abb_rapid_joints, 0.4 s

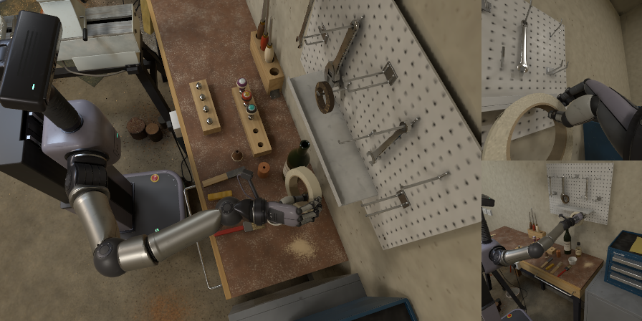R joints 140 61 48 87 15 27 -39, 668 -332 459, 91 31 -29, 42 -67 61, 11, tips 13 25 105, 18 48 106, 4 48 105, -11 43 103. Torso joints 787. Camera 472 -510 1255, 4 35 -94, 99 -13 0
MoveAbsJ [140.1,60.9,48.2,86.8,15.3,27.4,-39.0], vmax, fine, tool0;
g_MoveTo 10.5;
Set_thumb [13.1,24.8,104.8];
Set_index [17.9,47.8,105.8];
Set_middle [4.0,48.0,104.8];
Set_ring [-10.7,42.7,102.8];
Set_torso [786.8];

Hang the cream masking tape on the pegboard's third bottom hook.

MoveAbsJ [141.4,52.3,55.3,84.7,16.0,44.9,-29.5], vmax, fine, tool0;
g_MoveTo 0.0;
Set_thumb [14.8,49.7,94.9];
Set_index [16.6,32.4,99.0];
Set_middle [4.1,43.8,102.8];
Set_ring [-9.8,39.5,100.8];
